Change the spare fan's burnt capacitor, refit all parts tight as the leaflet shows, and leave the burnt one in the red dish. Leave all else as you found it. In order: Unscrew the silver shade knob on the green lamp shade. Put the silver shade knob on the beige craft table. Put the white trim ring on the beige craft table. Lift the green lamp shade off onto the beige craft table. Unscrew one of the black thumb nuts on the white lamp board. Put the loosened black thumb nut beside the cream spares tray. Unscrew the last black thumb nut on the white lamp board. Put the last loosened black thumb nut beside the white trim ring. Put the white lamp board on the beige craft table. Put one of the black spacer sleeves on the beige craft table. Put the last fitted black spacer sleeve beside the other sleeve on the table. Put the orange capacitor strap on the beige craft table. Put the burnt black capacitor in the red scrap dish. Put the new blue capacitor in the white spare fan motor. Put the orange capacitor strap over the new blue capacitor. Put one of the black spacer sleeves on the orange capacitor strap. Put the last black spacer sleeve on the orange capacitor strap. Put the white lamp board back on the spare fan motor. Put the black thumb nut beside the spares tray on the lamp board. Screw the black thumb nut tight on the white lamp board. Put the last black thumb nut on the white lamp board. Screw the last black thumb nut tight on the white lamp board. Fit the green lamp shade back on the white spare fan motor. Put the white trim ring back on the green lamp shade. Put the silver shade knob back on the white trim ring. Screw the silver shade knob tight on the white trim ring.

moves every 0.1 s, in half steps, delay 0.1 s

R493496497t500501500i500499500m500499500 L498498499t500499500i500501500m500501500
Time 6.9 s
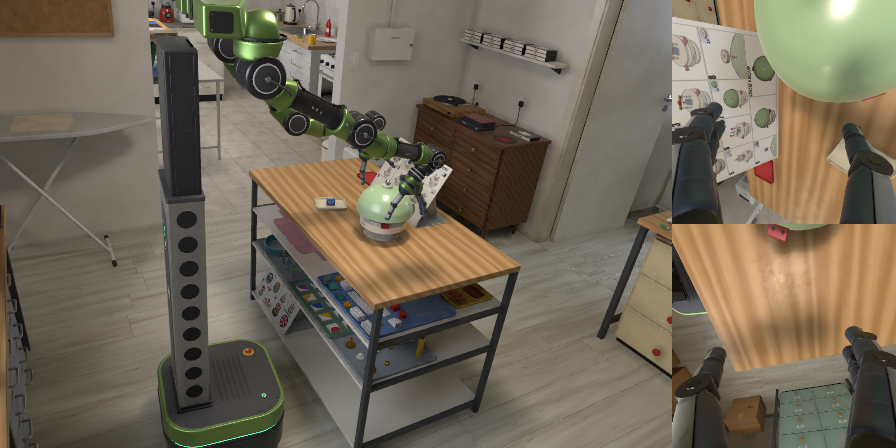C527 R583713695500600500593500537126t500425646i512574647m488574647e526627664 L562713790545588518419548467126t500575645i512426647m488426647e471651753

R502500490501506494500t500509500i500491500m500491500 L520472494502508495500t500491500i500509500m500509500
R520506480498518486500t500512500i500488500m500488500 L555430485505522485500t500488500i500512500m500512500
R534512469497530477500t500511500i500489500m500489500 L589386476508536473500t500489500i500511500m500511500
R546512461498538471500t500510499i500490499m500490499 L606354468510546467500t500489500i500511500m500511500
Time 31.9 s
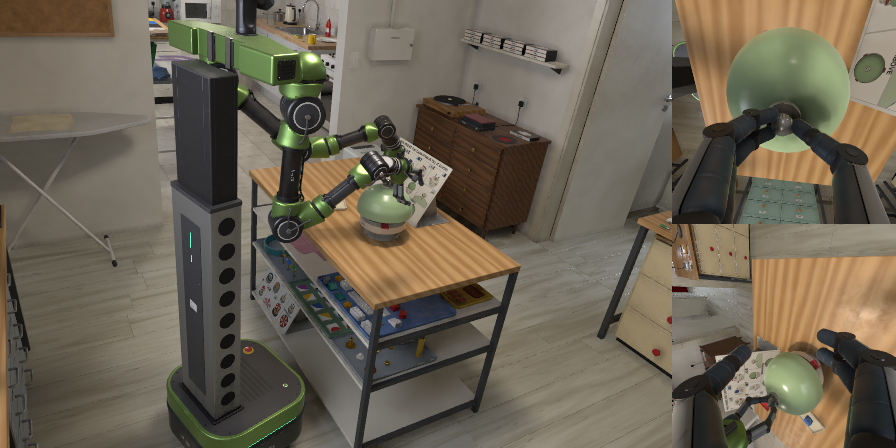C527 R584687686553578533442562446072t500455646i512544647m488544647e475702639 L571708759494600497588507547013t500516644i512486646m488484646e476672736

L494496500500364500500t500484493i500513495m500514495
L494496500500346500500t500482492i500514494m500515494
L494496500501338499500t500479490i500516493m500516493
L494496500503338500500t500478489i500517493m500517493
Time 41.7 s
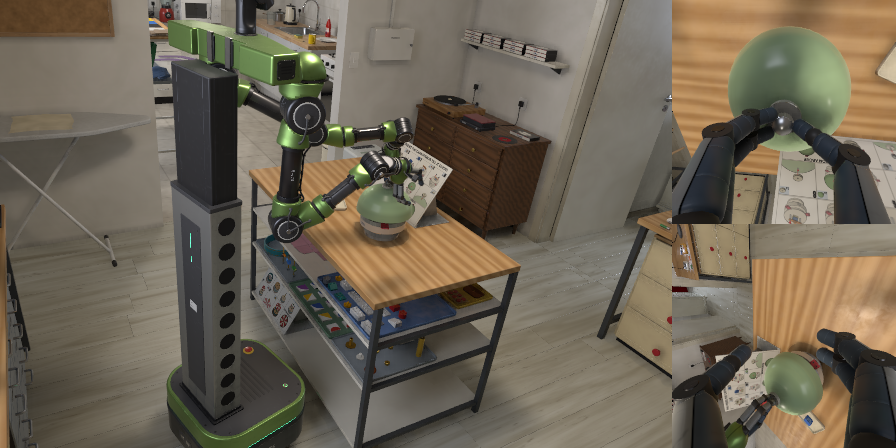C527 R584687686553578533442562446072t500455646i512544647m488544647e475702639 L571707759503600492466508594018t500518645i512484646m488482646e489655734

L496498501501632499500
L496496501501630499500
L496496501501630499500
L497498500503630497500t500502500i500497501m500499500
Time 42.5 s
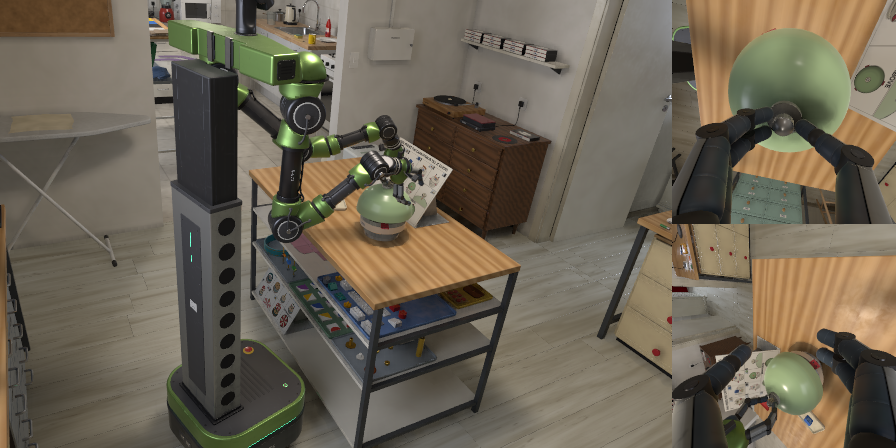C527 R584687687553578533442562446072t500455646i512544647m488544647e475702639 L571707759493600496585507551024t500521645i512480646m488479646e477671736

L496498501t500501500i500499500
L496498501500502500500t500500501
Lt500500501
hold
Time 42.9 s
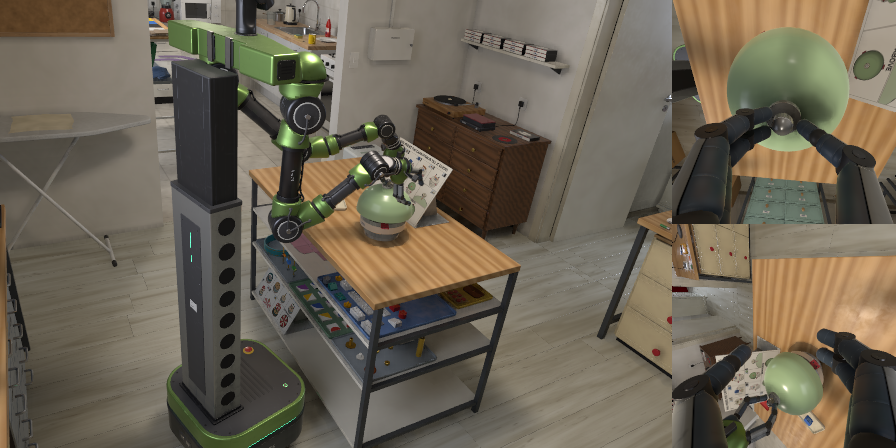C527 R584687686553578533442562446072t500455646i512544647m488544647e475702639 L571707759494600497590507543027t500523645i512479646m488479646e476672736

Lt500496500i500504500m500503500
Lt500495500i500505500m500504500
L497498500500498500500t500495500
L497498500500496500500t500495500i500505500m500504500
Li500504500m500504500
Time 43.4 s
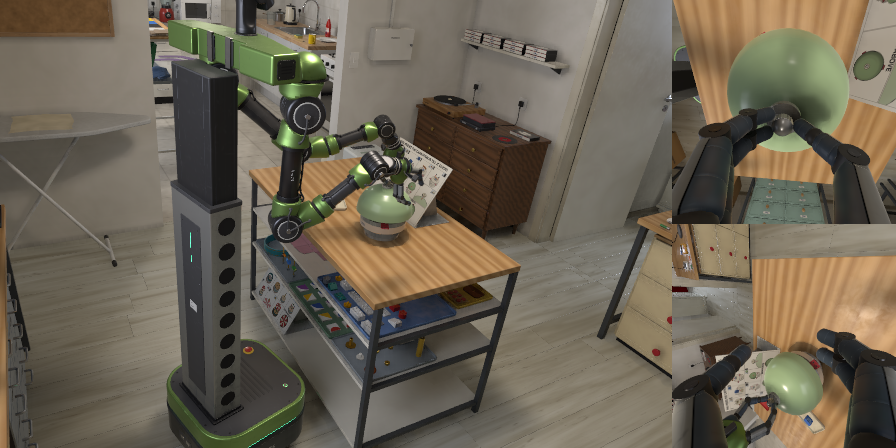C527 R584687686553578533442562446072t500455646i512544647m488544647e475702639 L571707759494600497590507543019t500518646i512483646m488482646e476672736

L496498499500496500500t500494498i500503499m500503499
L496498499500488500500t500483492i500512495m500512495
L494500500500448500500t500474486i500519491m500520491
L494498500500402500500t500477488i500516493m500517493
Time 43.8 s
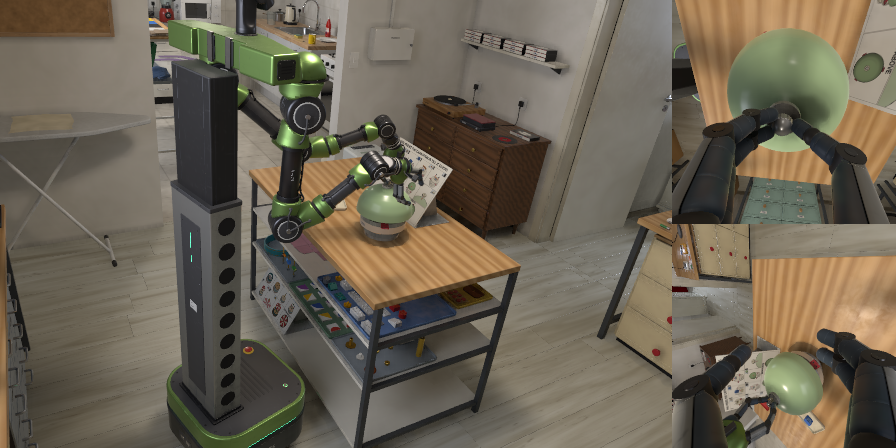C527 R584687686553578533442562446072t500455646i512544647m488544647e475702639 L571707759494600497589507546014t500516645i512486646m488483646e476672736

L493496501500364500500
L494496500500346500500t500479490
L494496500501338499500m500517493
L494496500503336500500t500478489
